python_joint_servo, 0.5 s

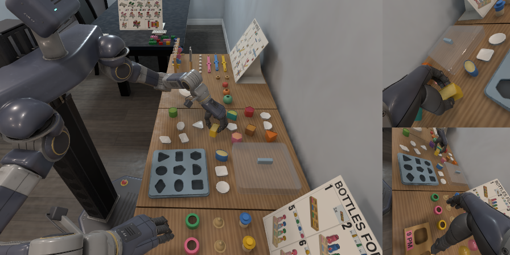R joints 85 81 -64 93 111 -93 -48, 400 -360 213, 0 0 -100, 50 86 0, 96, tips 15 -12 123, 21 106 124, 4 106 125, -13 107 122, -28 104 102. L joints 57 53 -72 111 41 -83 27, 496 200 90, 0 0 -100, -98 18 0, 25, tips 15 -27 124, 24 -67 125, 6 -68 125, -10 -41 57, -22 -41 51. Torso joints 479. Camera 564 -514 759, -17 71 -68, 97 22 -2
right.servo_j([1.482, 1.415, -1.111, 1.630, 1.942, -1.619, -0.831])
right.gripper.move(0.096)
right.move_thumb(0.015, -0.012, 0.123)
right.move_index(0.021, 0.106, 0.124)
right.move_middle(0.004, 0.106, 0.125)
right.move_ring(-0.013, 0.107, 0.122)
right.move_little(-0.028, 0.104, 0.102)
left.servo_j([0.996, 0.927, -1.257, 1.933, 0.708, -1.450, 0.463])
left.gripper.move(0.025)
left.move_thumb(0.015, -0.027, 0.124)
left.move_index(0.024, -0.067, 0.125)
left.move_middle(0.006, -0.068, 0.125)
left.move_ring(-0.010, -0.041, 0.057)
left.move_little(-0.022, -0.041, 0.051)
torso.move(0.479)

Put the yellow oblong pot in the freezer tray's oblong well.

left.servo_j([0.851, 0.877, -1.334, 2.133, 0.473, -1.708, 0.879])
left.gripper.move(0.010)
left.move_thumb(0.016, -0.042, 0.119)
left.move_index(0.023, -0.058, 0.123)
left.move_middle(0.006, -0.061, 0.123)
left.move_ring(-0.010, -0.043, 0.056)
left.move_little(-0.022, -0.042, 0.050)
